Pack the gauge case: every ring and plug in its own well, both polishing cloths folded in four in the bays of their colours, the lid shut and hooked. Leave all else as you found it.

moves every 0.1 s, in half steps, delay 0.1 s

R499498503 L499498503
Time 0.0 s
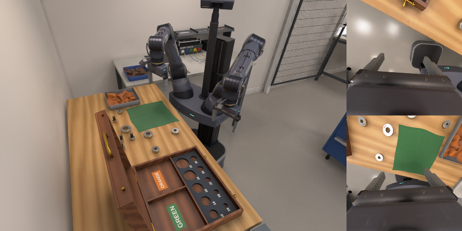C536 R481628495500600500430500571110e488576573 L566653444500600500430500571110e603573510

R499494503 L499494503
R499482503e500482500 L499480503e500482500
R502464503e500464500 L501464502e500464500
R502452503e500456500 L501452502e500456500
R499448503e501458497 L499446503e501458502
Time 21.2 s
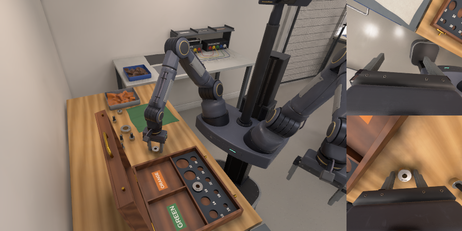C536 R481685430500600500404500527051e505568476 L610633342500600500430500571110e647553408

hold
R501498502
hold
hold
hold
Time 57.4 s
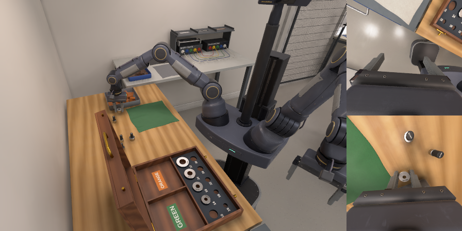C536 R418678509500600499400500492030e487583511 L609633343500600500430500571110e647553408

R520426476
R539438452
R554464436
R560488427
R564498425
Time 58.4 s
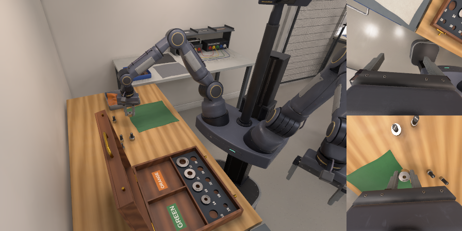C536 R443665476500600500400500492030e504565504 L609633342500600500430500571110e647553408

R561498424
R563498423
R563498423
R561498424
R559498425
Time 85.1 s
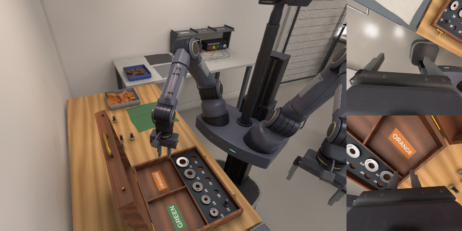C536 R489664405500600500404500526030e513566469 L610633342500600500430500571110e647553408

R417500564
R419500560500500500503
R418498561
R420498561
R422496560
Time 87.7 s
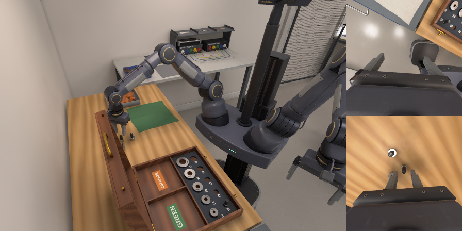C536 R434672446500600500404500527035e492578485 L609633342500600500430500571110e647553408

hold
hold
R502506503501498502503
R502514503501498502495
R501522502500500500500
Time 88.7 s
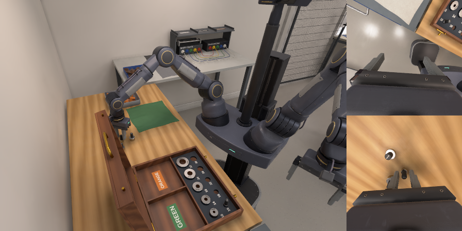C536 R434680446500600500403500526028e490580484 L609633342500600500430500571110e647553408

hold
hold
R503498501500500500471
hold
R501498502
hold
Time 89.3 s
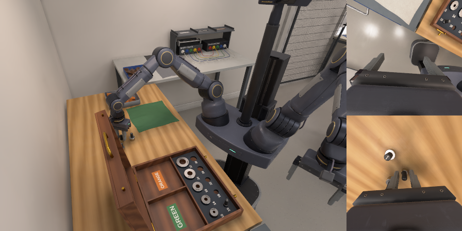C536 R434681446500600500404500526019e490581483 L609633342500600500430500571110e647553408

hold
hold
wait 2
R503482501
R503464501
R503444501
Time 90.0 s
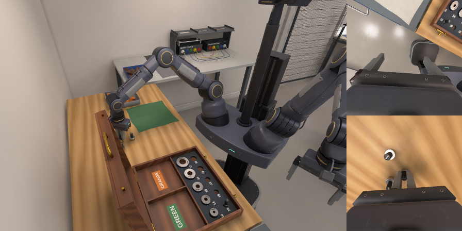C536 R434679446500600500404500526012e491580484 L609633342500600500430500571110e647553408

R507430496
R525426484
R547434473
R566462461
R576486452
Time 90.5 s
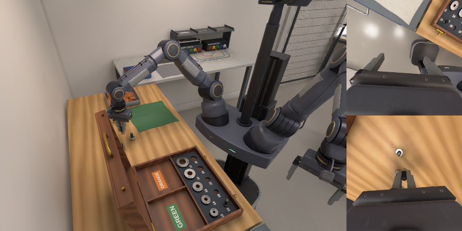C536 R440663443499600500403499526012e497572486 L609633342500600500430500571110e647553408

R580498450
R580498450
R580498447
R579500446
R584500445
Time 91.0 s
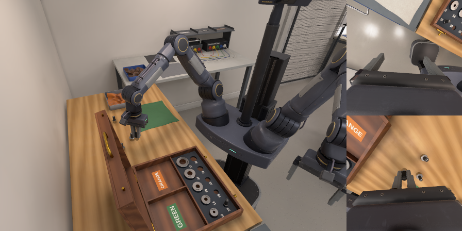C536 R463661427499600500404499526012e507566481 L610633342500600500430500571110e647553408

R585500447
R583498448
R579496448
R580496447
R585498447
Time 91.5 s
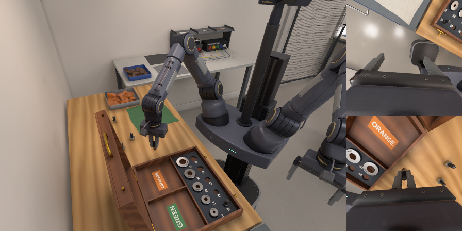C536 R484661413499600500404499526012e512564475 L610633342500600500430500571110e647553408

R586500449
R581500449
R583498448
R583498448
R581496449
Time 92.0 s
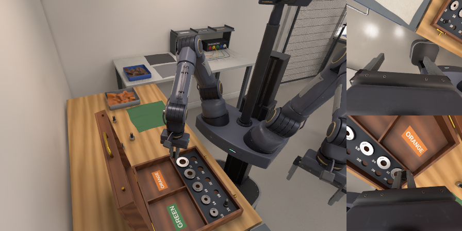C536 R507661398500600501404499526012e520564465 L610633342500600500430500571110e647553408

R586498449
R582498451
R580498450
R580498450
R581502452
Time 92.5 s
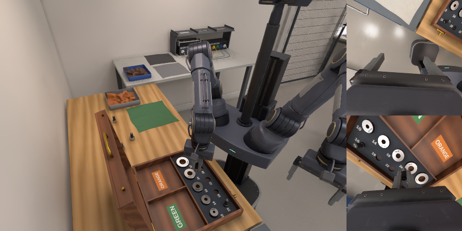C536 R532661382500600501404499526012e532568450 L610634342500600500430500571110e647553408

R581510452
R571522455
R546542471
R519558488
R503550498
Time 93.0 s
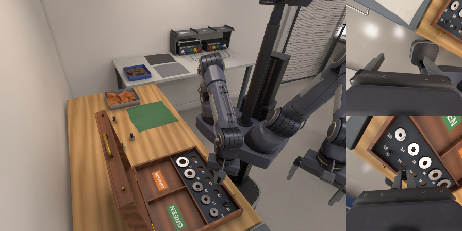C536 R549667371500600501404499526012e540574440 L610634342500600500430500571110e647553408

R499532503
R499514506
hold
hold
hold
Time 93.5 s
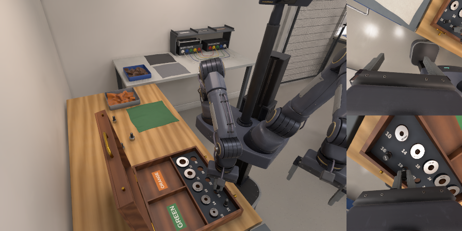C536 R549675370500600500404500526012e540577437 L610634342500600500430500571110e647553408

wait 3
R499498503
hold
hold
R499500503
R497502502
R497504502
R497502502
hold
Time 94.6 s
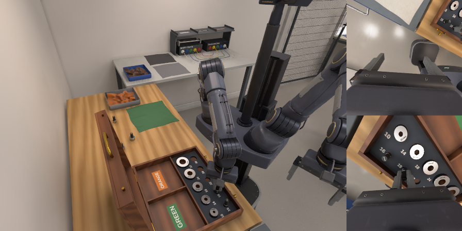C536 R548676370500600500403500526012e539577437 L610634342500600500430500571110e647553408

hold
R499498503
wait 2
R501500502
R501502502
R501504502
R499504503
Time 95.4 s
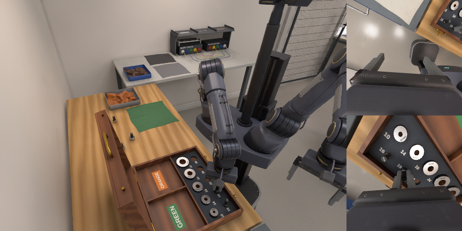C536 R548677370500600500404500526012e539577437 L610634342500600500430500571110e647553408

R499506503
R500506504
R499504503
R499502503
R499504503
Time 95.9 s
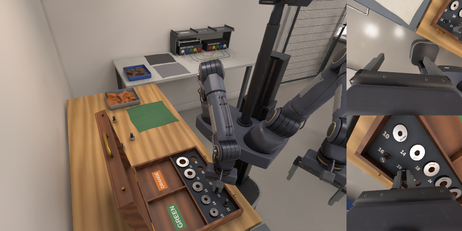C536 R548678370500600500404500526012e539578436 L610634342500600500430500571110e647553408

R501506502
R501504502
hold
hold
R499498503
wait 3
R501498502500500500515
R501498502500500500513
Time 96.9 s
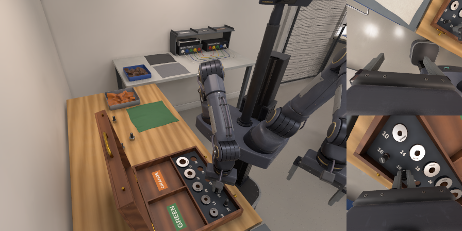C536 R548679370500600500404500526012e539578436 L610634342500600500430500571110e647553408

hold
hold
hold
hold
hold
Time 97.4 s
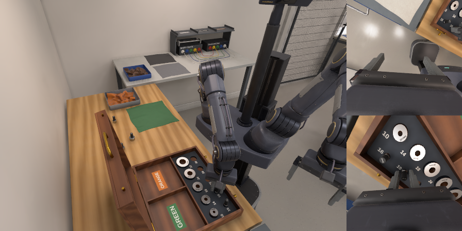C536 R548679370500600500404500526025e539578436 L610634342500600500430500571110e647553408

hold
R499486503
R499470503
R498448504
R492432510498500501504
R470436528
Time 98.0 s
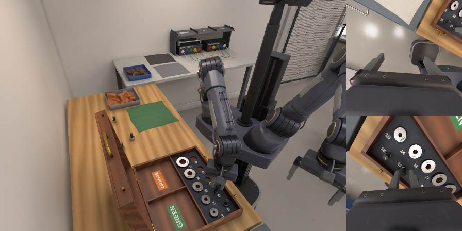C536 R548669371500600500404500526025e539574440 L610634342500600500430500571110e647553408

R448452549500500500500
R432476561
R425494565500500500504
R423500569
R425498568
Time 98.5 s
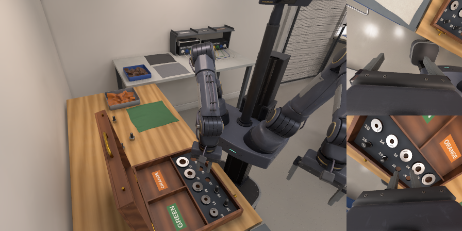C536 R530663386500600499404500526030e529565455 L610634342500600500430500571110e647553408

R426498567
R427498569
R428498566502500499503
R428498566
R425500565500500500496
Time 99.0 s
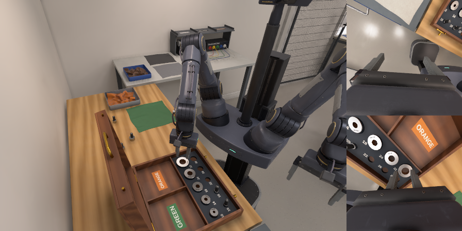C536 R509662404500600500403500526033e521561470 L610634342500600500430500571110e647553408

R424502567500500500497
R425502565
R426502567501500502507
R428502566
R429502563
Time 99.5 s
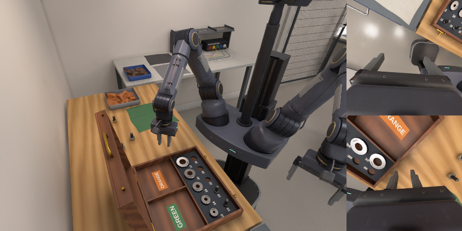C536 R489663422500600500403500526033e515560482 L610633342500600500430500571110e647553408

R427498564
R425496565500500500509
R425498565
R429498563
R425498565
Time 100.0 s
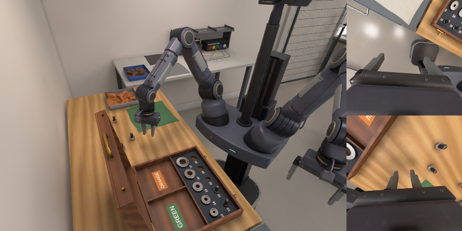C536 R468663440500600500403500526032e510561490 L609633342500600500430500571110e647553408

R427500564
R426502567
R426502567500502500505
R425502565
R428502562
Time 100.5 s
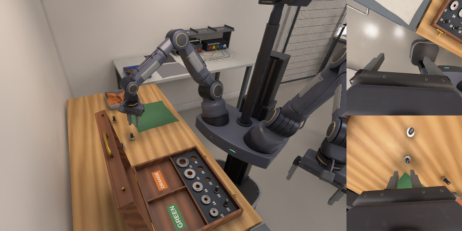C536 R448663458501600500404501527032e504565495 L609633342500600500430500571110e647553408

R427500564
R428500566499500503505
R431500567
R429498568
R428500566
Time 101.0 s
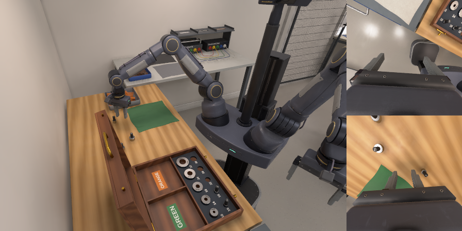C536 R427664476500600499404500527038e495573499 L609633342500600500430500571110e647553408

R432506561
R447522547500500500503
R464538529
R481538514501500502495
R495526503
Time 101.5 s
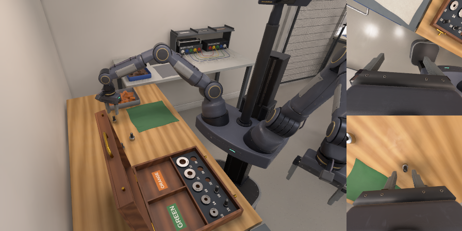C536 R414671487500600500404500526041e486583500 L609633343500600500430500571110e647553408

R503512501
hold
hold
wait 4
R502498499
hold
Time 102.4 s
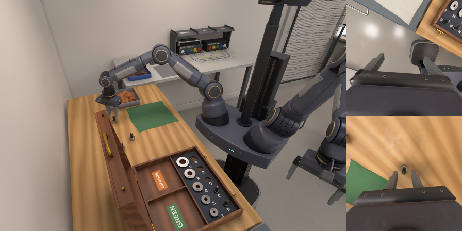C536 R415673487500600500404500527036e486584500 L609633342500600500430500571110e647553408

hold
hold
R503504501500500500503
R503510501500500500494
R501518502
R501524502500500500492
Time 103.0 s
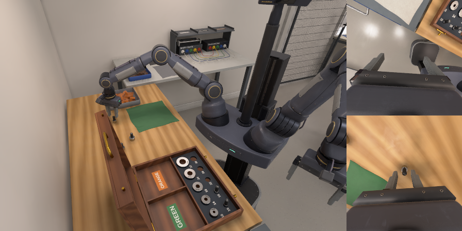C536 R415674487500600500404500527036e486584500 L609633342500600500430500571110e647553408

R501526502
R501524502
R503518501
R503510501
R501502502
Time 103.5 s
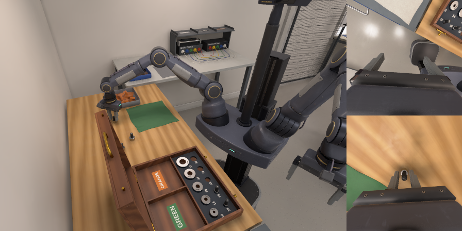C536 R415681487500600500404500526028e484587500 L609633342500600500430500571110e647553408

hold
R503498501500500500472
hold
hold
hold
hold
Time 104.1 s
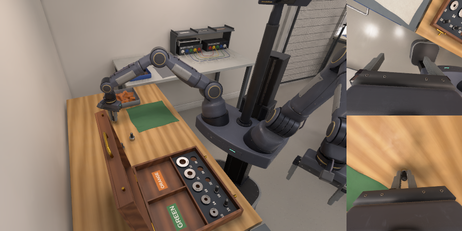C536 R415681487500600500404500527013e484587500 L609633342500600500430500571110e647553408

hold
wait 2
R500484500
R500466500
R502442499
R507424496
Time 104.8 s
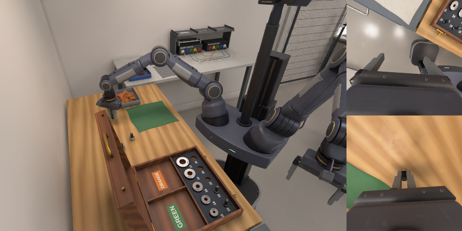C536 R414677487500600500404500527012e484586500 L609633343500600500430500571110e647553408

R526420481
R547436466
R565464453
R577486442
R579496441
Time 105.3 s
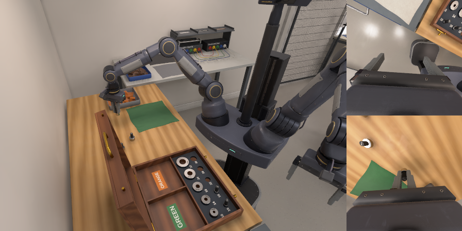C536 R428661476500600500404499526012e496572499 L609633342500600500430500571110e647553408

R579496441
R580498439
R580500439
R581500437
R581500440
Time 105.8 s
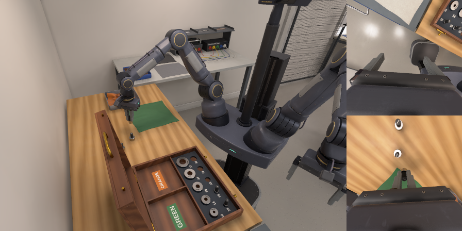C536 R449661459500600500404499527012e506564497 L609633342500600500430500571110e647553408

R581500440
R578500440
R576498441
R579498441
R579498441
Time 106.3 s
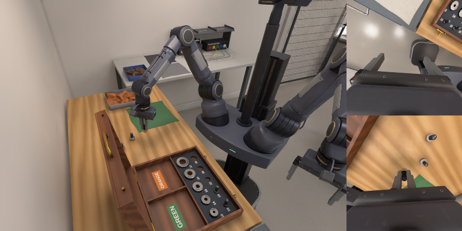C536 R469662443500600500404500527012e511560494 L609633342500600500430500571110e647553408

R578500440
R578500440
R579498441
R578496440
R576498441
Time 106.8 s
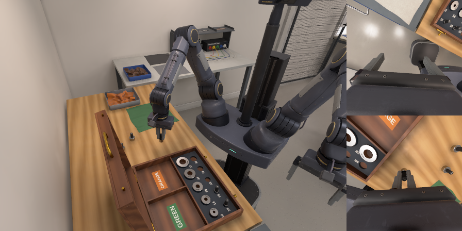C536 R491661426500600500404500527012e516559487 L610633342500600500430500571110e647553408

R575500443
R577500442
R580498439
R578498437
R580498439
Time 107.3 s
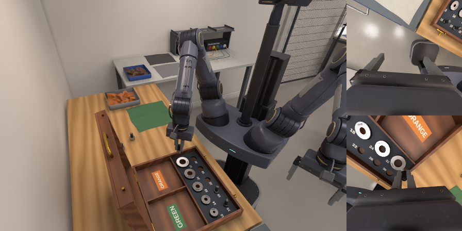C536 R512662409500600500404499527012e521559475 L610633342500600500430500571110e647553408

R580496439
R578498440
R575502443
R579510441
R571520448
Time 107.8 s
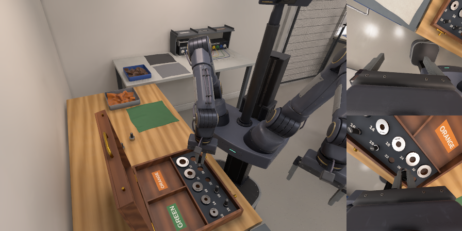C536 R534662391500600500404500527012e528562460 L610633342500600500430500571110e647553408

R548540468
R524556485
R505546497
R498530501
R498514504
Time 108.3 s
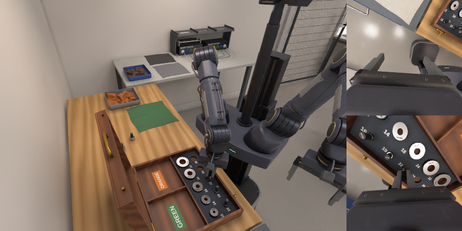C536 R543673384500600500404500527012e534569448 L610634342500600500430500571110e647553408

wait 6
R499498503
hold
hold
R498500504
hold
R497500502
